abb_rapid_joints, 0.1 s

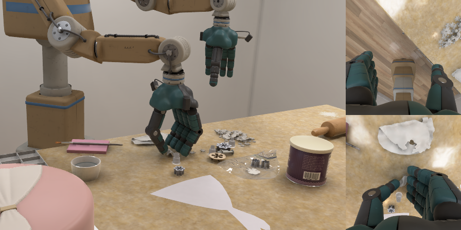R joints 36 31 55 29 -94 -50, 597 -450 33, 1 1 -100, 73 68 2, 19, tips 0 -24 181, 43 21 184, 14 21 184, -14 21 184, -43 21 184. L joints 71 -7 31 8 -96 114, 666 -8 156, 0 0 -100, 0 -100 0, 156, tips 0 97 180, 43 -93 183, 14 -93 183, -14 -93 183, -43 -93 183. Torso joints 691. Camera 815 -1515 456, -19 94 -30, 97 22 6
T_ROB_R: MoveAbsJ [36.3,30.9,55.4,28.8,-93.6,-49.7], vmax, fine, tool0;
T_ROB_R: g_MoveTo 18.9;
T_ROB_R: Set_thumb [0.0,-23.9,180.6];
T_ROB_R: Set_index [42.7,20.9,183.7];
T_ROB_R: Set_middle [14.2,20.9,183.7];
T_ROB_R: Set_ring [-14.2,20.9,183.7];
T_ROB_R: Set_little [-42.7,20.9,183.7];
T_ROB_L: MoveAbsJ [70.6,-6.8,31.2,8.0,-96.4,114.0], vmax, fine, tool0;
T_ROB_L: g_MoveTo 156.4;
T_ROB_L: Set_thumb [0.0,96.6,180.2];
T_ROB_L: Set_index [42.7,-93.4,183.4];
T_ROB_L: Set_middle [14.2,-93.4,183.4];
T_ROB_L: Set_ring [-14.2,-93.4,183.4];
T_ROB_L: Set_little [-42.7,-93.4,183.4];
Set_torso [691.4];

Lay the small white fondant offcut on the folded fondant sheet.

T_ROB_R: MoveAbsJ [36.4,30.7,54.9,28.6,-93.2,-49.9], vmax, fine, tool0;
T_ROB_R: g_MoveTo 19.2;
T_ROB_R: Set_thumb [0.0,-24.1,180.6];
T_ROB_R: Set_index [42.7,21.0,183.7];
T_ROB_R: Set_middle [14.2,21.0,183.7];
T_ROB_R: Set_ring [-14.2,21.0,183.7];
T_ROB_R: Set_little [-42.7,21.0,183.7];
